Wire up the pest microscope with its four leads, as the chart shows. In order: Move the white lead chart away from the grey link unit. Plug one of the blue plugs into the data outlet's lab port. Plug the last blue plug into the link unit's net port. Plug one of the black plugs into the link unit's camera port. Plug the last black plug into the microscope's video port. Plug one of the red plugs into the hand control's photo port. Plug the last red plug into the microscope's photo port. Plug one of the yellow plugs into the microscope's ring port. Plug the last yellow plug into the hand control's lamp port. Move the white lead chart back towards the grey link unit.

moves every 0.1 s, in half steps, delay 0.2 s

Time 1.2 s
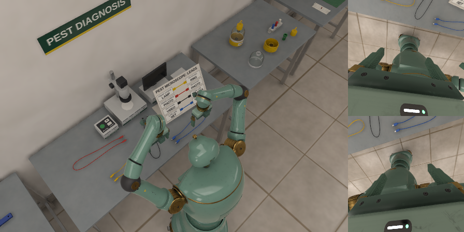C558 R539843459499600499575501566110e596822490 L481830413500600499576501565110e453809356

hold
R502496499 L502496499
R501488497e506486493 L503488497e505486496
R503476497e509472490 L503476497e509474491
R505464496e510460487 L503464497e511462491
R503456497e511454484 L503456497e514456492
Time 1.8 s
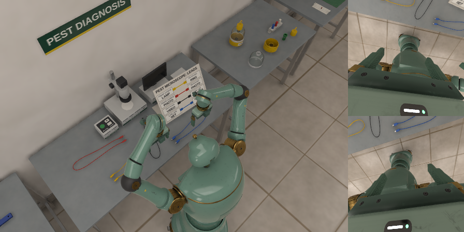C558 R539840459499600499575501566110e597819489 L481827412500600499576501565110e454806355

R501448497501500502500e510448483 L501448497501500502500e519450489
R500448500e510448483 L500448500e522448486
R500450500e508448483 L502450499e521446484
R502456499e506452489 L502456499e519448485
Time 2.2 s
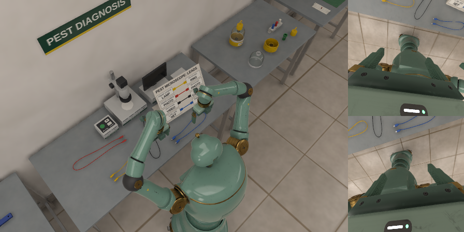C558 R540830459499600499575502566110e600808485 L482816412500600499576501565110e458795352

R502456499e506452489 L504452494e519448483
R500454500e506452489 L507448490503500501500e514450483
R499454498e504452489 L510446489503500503500e513452485
R500456500e504454489 L510446487e511452486
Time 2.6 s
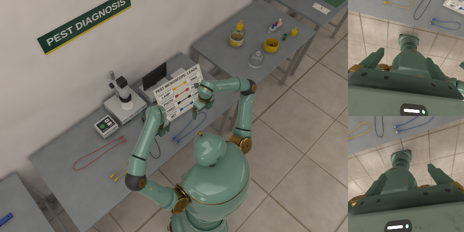C558 R540821459499600499575502566110e601800483 L482808411500600500575500566110e461786350

R500454500e504452489 L510444487502500504500e513452485
R500456500e504452489 L510446489e511452486
R500456500e504452489 L510446489501502502500e511452486
R500454500e502452490 L509446490501502502500e510452487
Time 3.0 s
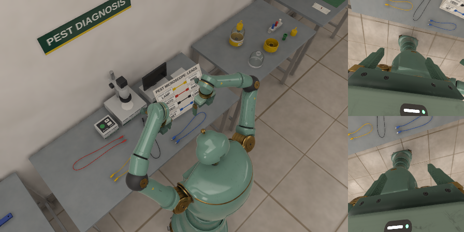C558 R540811459499600499575502566110e602789481 L485796409497600502575501566110e464775347

R500452500e502452490 L509444490501500502500e510452487
R500454500e503452492 L509448490501500502500e510452489
R500458500e501454493 L507450490e509454490
R500460500499500498500e502456495 L505454491501502502500e507454490
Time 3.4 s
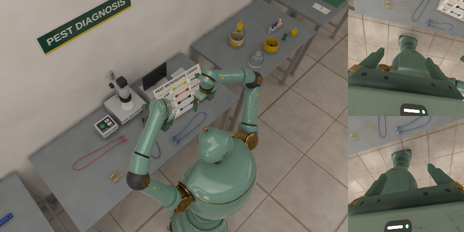C558 R540800459499600499575502566110e603776478 L487783406496600504575500566110e467762344

R498466501e501458497 L504460494e501458493
R498476501e502470499 L505472496e500470496
R499486503e502484499 L503484497e501484497
hold
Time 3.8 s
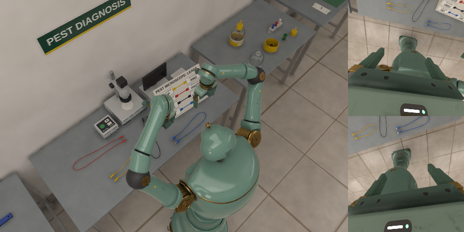C558 R539793459500600499575501566110e603767478 L488775405495600504576501565110e468753342

L500498500
hold
R501498497
hold
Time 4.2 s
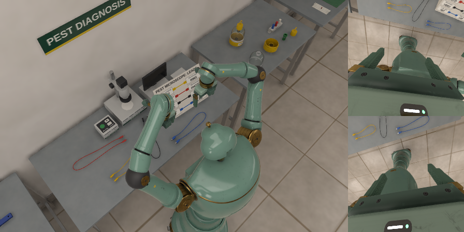C558 R539793459500600499575501566110e603767478 L488774405495600504576501565110e468753342

B501499500
B503495500
B506490500
B509485501
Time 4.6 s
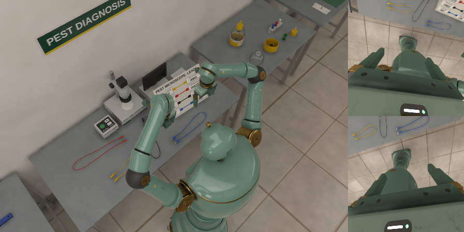C558 R539792459500600499575501566110e604767479 L488774405495600504576501565110e468752343

B512480501
R502500504 B515475501
B518471502
B521466502
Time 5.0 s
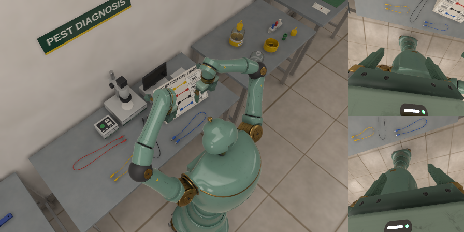C558 R542792469500600499575501566110e606767488 L491774415495600504576501565110e471753352

B523462501
B525459502
B527456502
B529452502
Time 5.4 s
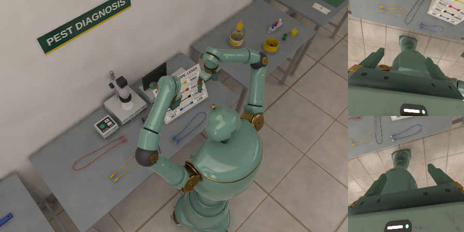C558 R547793487500600499575501566110e611767506 L496774432495600504575501566110e477753369

B530450502
B531450502
B532448503
B533446503
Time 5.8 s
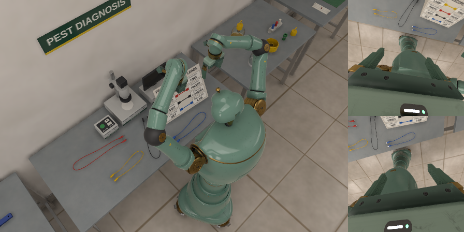C558 R554793511499600499574501567110e618767530 L504774456495600504575501566110e484752392

B533447502
B532448502
B531448503
B531450503
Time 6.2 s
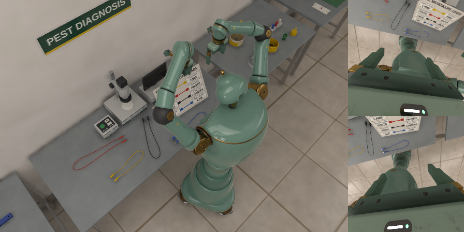C558 R561793537499600499574501567110e625767556 L511774481495600504574501567110e492752418

B530452502
B528454502
B526457502
B523461501
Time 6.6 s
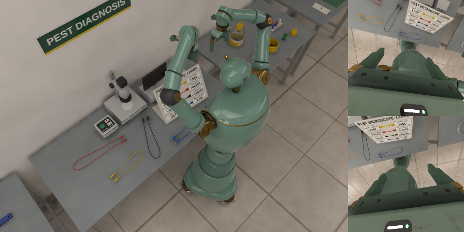C558 R566793557499600499573501568110e629767575 L517774502495600504574501567110e497752435

B521465501
B519469502
B516474502
B514478501
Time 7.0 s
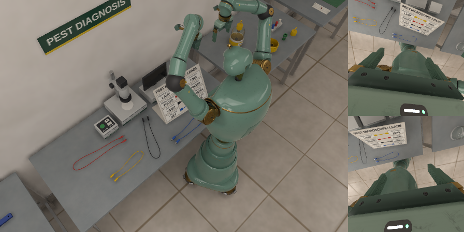C558 R571793576499600499573501568110e634767594 L522774520495600504574501568110e503752454

B511483500
B507488500
B504493500
hold
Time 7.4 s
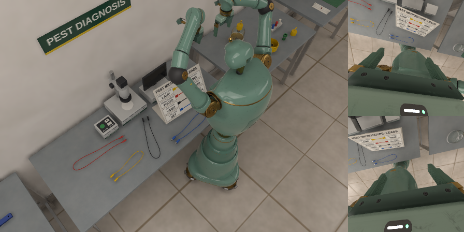C558 R574793587499600498573501569110e637767607 L525774531495600504574501568110e507752466

hold
hold
hold
hold
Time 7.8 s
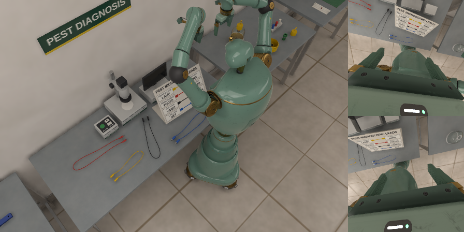C558 R574792587500600499573501569110e638767607 L525774531495600504574501568110e507752467

hold
hold
hold
hold
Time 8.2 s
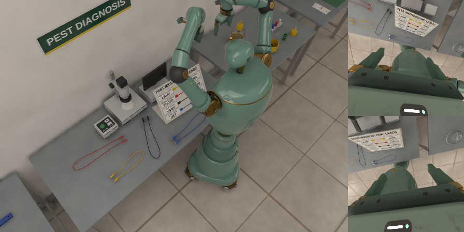C558 R574793587500600499573501569110e638767607 L525774531495600504574501568110e507752467

L503500501
L503502503501498497500
L507506506501498493500
L509508509502496490500e491506504
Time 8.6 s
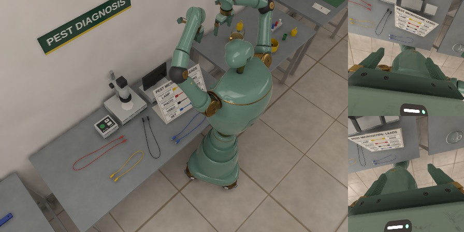C558 R574793587499600499573501569110e637767607 L525774531496600504573500568110e506753467

L513510510503494488500e490506502
L518512512504494485500e486510504
L522512514505492482500e483512506
L525512517505488478500e479514507
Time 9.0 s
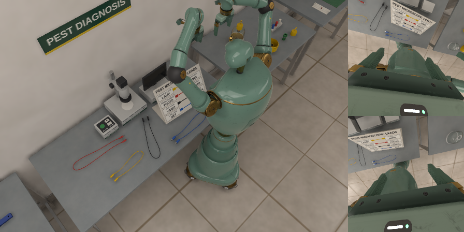C558 R574793587499600499573501569110e637767607 L528777533505600506570492571110e504754468

L532512518503486472500e475516509
L539510520502484466500e474520511
L544508520501482462500e474522510
L550502519498478457500
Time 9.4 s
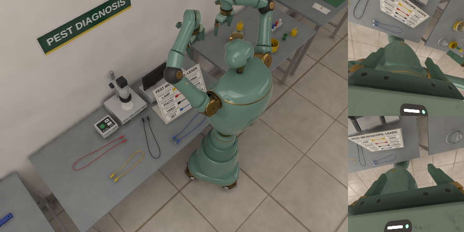C558 R574793587500600499573501569110e637767607 L534779538523597510560477577110e499758470

L556494517496474451500
L559484515491470445500
L561474514484468439500
L559464513477466434500
